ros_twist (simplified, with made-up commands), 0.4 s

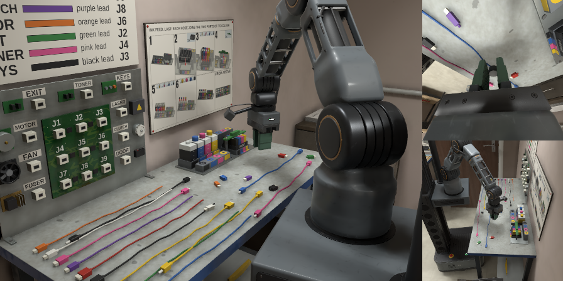R 350 -356 927, -1 0 -100, 75 -67 0, 18. Base. Camera 4 690 1301, 42 -85 -32, -90 -44 0

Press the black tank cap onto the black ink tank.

twist: {linear: {x: 0.205, y: 0.090, z: 0.072}, angular: {x: 0.00, y: -0.02, z: 1.68}}
gripper: {position: 0.000}
cmd_vel: {linear: {x: 0.000, y: 0.000}, angular: {z: 0.000}}
